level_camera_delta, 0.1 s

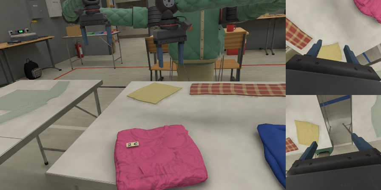R -217 114 957, 0 100 0, -96 0 27, 110. L 88 188 752, 1 100 0, -94 1 -35, 71. Camera 1100, -3 38 92, 100 9 0

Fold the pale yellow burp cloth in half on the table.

R500500500500500500500 L466520532500487501493
